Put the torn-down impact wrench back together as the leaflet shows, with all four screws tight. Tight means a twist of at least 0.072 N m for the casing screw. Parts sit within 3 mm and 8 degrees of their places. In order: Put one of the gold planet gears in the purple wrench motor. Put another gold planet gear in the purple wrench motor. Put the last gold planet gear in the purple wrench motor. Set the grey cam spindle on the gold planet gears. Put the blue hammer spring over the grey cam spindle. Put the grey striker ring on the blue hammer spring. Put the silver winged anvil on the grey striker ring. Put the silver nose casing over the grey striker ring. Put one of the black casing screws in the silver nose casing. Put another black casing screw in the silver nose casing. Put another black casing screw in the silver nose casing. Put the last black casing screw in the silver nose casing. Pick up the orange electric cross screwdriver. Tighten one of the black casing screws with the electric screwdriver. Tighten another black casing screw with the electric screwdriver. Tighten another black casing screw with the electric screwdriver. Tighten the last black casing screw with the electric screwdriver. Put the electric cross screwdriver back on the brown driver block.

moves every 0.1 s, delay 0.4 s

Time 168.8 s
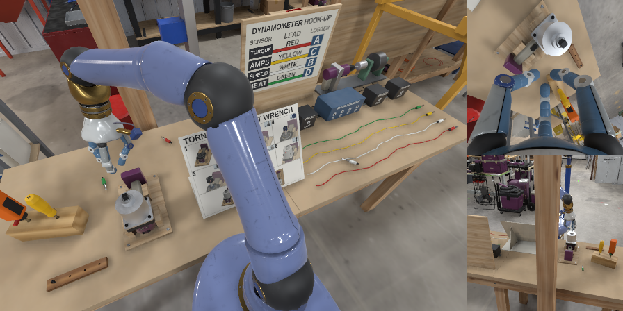C550 R421616340490597478428477434021t500481647i516509647m484509647e495548315

R455510452502543492500
R464527457502543493500
R474544462502543494500
R482553465503542495500
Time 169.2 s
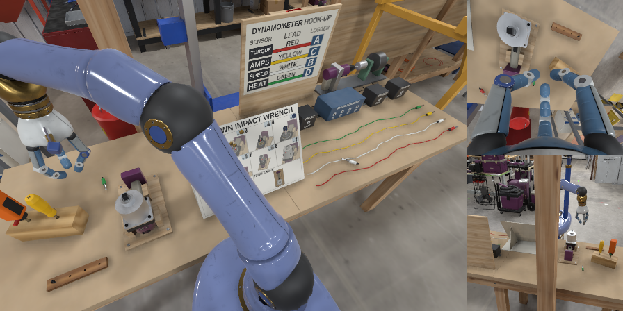C550 R403606324493599485401491486021t500481647i516509647m484509647e481551307

R485555466503540496500
R484556467503538497500
R482558467503536497500
R480557467503533498500
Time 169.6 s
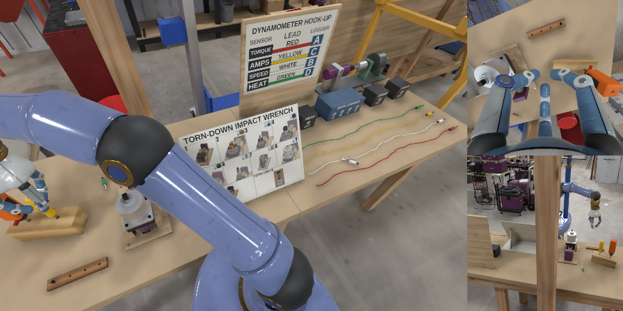C550 R388619305497600492411501546021t500481647i516509647m484509647e469556298

R480556468503530499500
R484551472503525499500
R488546477502519500500
R492537484501512501500
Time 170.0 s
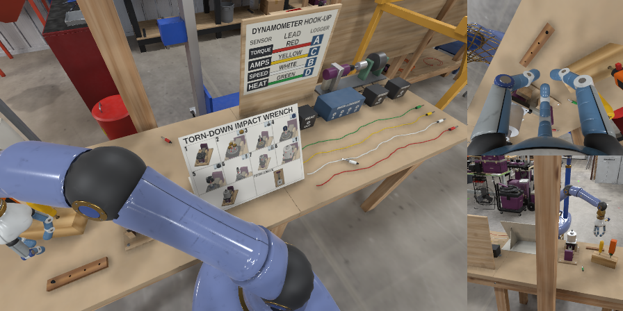C550 R379643290500600498448502585021t500481647i516509647m484509647e460562289

R495527490501507501500
R497515495
R499506499500501500500
hold
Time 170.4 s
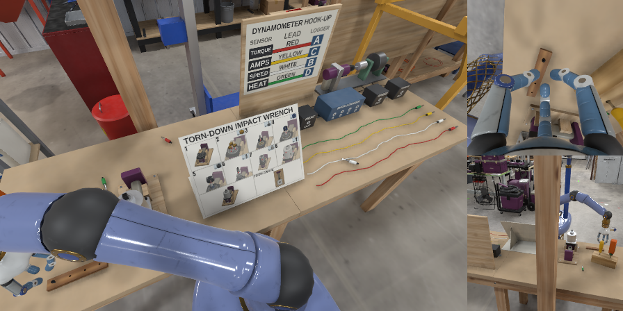C550 R372663279502600501478500598021t500481647i516509647m484509647e450574281

hold
R501502501i499499500m501499500
R501505501t500504499i495497498m505497498
R501507502t500502500i499499500m501499500
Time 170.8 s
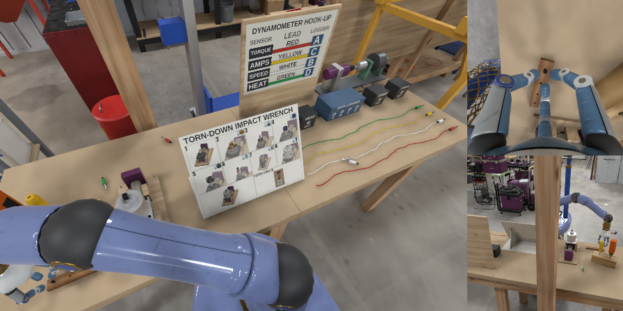C550 R370669277502600501483499598021t500481647i516509647m484509647e448578278

R502508502
R502510501
R501513500i501501500
R500511500
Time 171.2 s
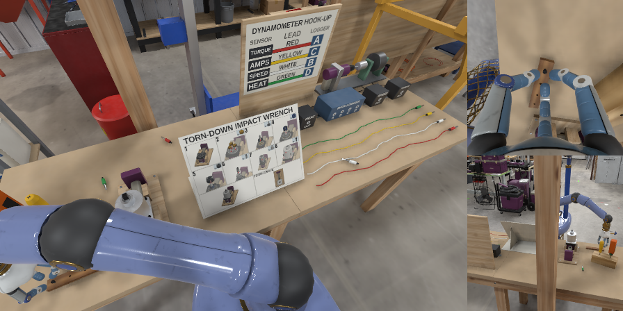C550 R371670278502600501483499598016t500483646i513508646m486508646e448579279

R500507500
hold
hold
hold
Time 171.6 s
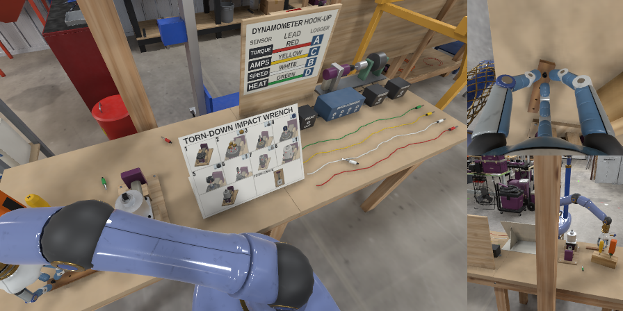C550 R371675278502600501483499598017t500483647i514508647m485508647e447580279

hold
R500500500
R500501500
hold
Rt500505500i496498500m505498500
R500500500
Rt500505500i496497500m505497500
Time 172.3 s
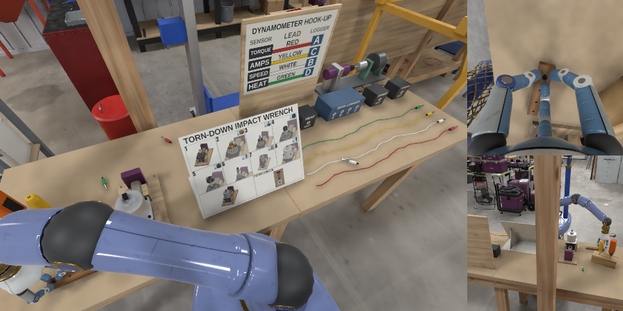C550 R371676278502600501483499598017t500483647i514509646m485508647e446581279

Rt500505500i496497500m505497500
Rt500505500i496497500m505497500
Rt500501499i499499499m502499499
R500501500t500503498i495497497m506497496
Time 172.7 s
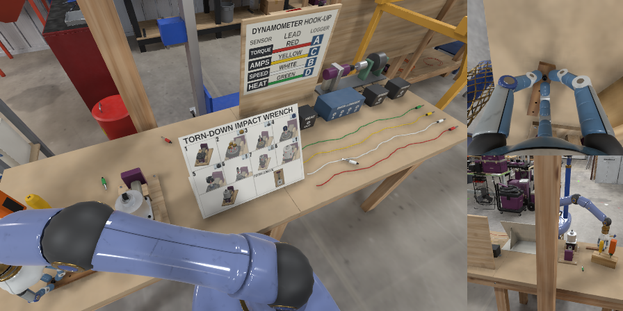C550 R371677278502600501483499598011t500487647i512507647m488507647e446581279

Rt500504497i493496496m507496495
Rm506497496
Ri494497497m505497497
R501501500
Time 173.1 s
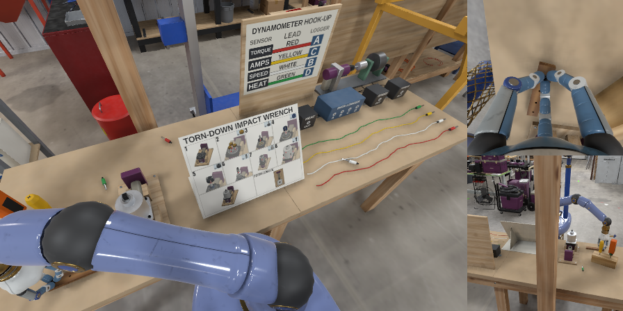C550 R371677278502600501483499598006t500490647i510506648m491505648e446581279

hold
R500501500
hold
hold
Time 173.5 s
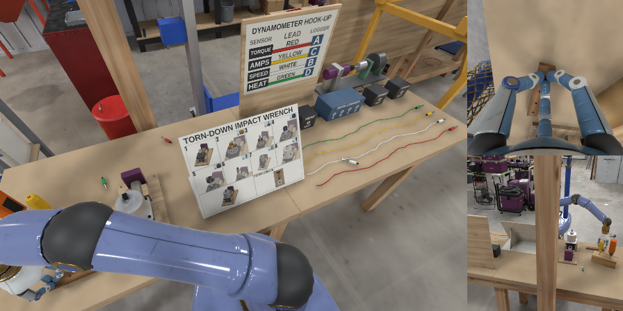C550 R371677278502600501483499598005t500490646i510505647m492505646e446581279

hold
hold
hold
hold
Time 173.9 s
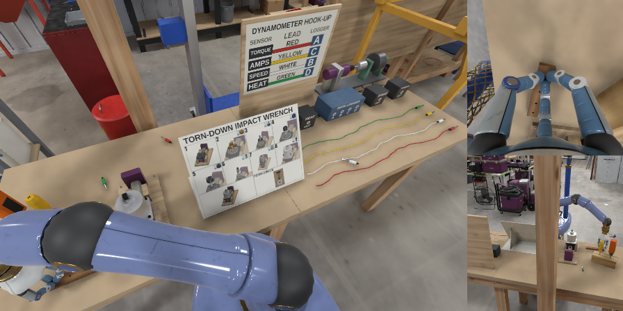C550 R371677278502600501483499598005t500490646i510505646m491505646e446581279

hold
R500499500
R500498500
R500496500500500501500
R500495500
R500496500
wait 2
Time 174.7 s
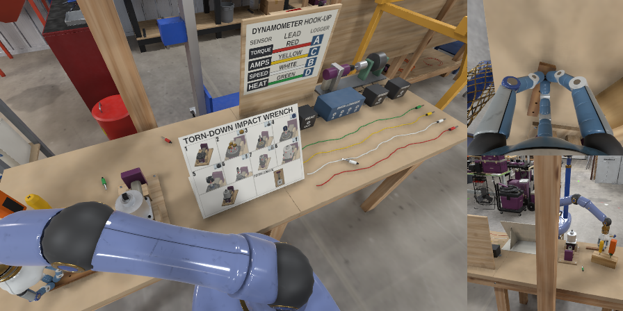C550 R371677278502600501483499598005t500490646i510505646m491505646e446581279

hold
R500495500
R501491501
R505485506499500499500
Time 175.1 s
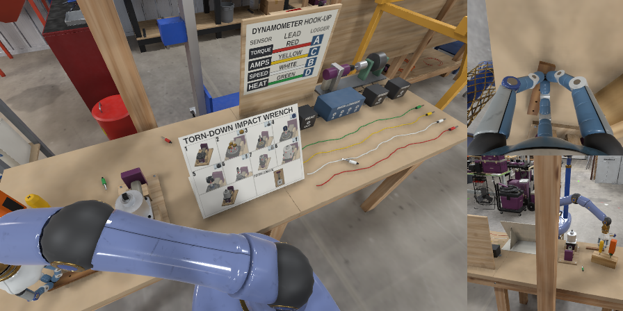C550 R371675278501600501483499598005t500490646i510505646m491505646e447580279

R510480514499500498500
R518478525499500497500
R526480535498500495500
R532481541497500493500
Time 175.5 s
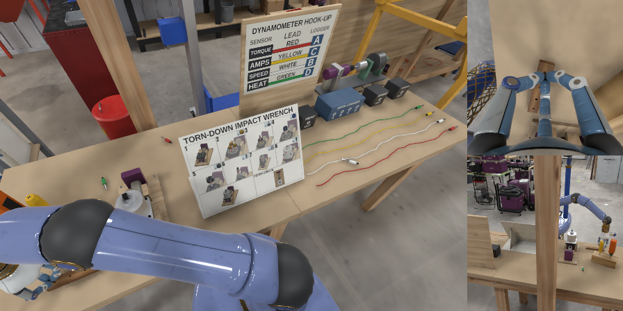C550 R371673278501600501483499598005t500490646i510505646m491505646e447579279

R533480543497500492500
R534479544497500491500i495496497m505497498
R534478544497500490500
R534478545497500490500
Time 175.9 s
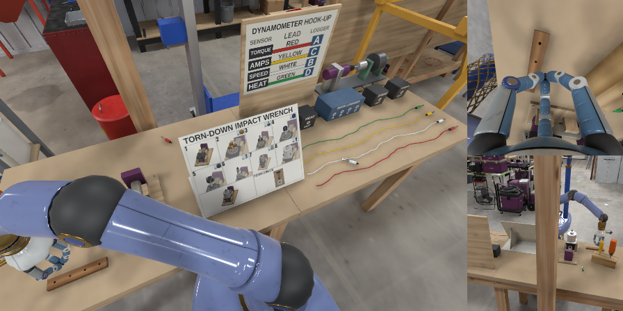C550 R380665290506600499483502598005t500490646i510505646m491505646e452572284

R534478545497500491500
R531482541497500493500
R528485535498500494500
R523490526499500495500
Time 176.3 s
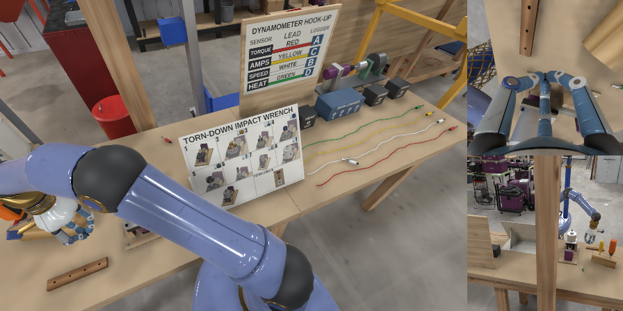C550 R394655308518598495483509598005t500490646i510505646m491505647e458566294

R519495517
R514504508
R509510500500500499500
R505508498
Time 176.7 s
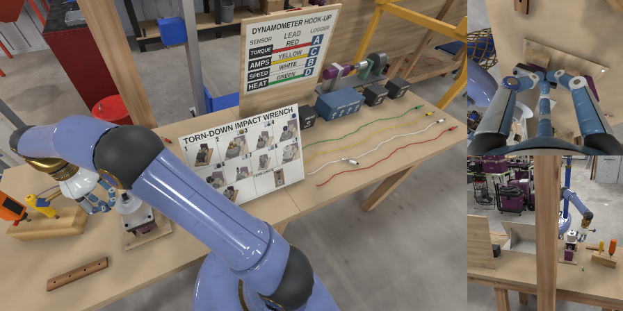C550 R407648324526596491484514598005t500490646i510505646m491505647e463564301

R502503499
hold
hold
hold
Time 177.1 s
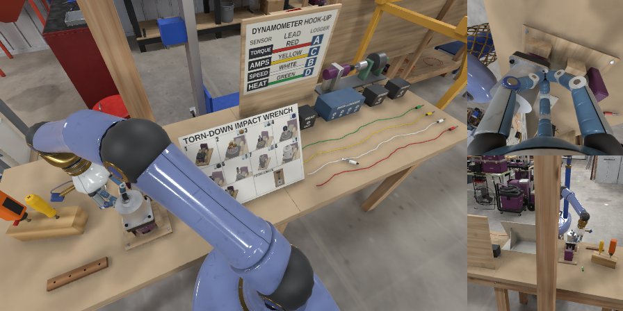C550 R412650327528595490485514598005t500490646i510505646m491505647e465562303

R501501499
R502503499
R502503499
R502502500
R502502500
R501502500
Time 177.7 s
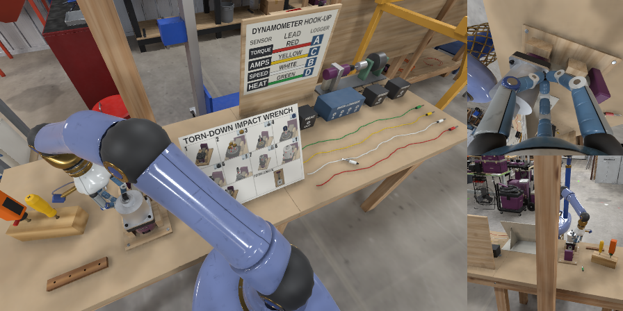C550 R412651326529595491485514598005t500490646i510505646m491504647e465562303

R501502499
hold
hold
R499500500i494497497m506498497
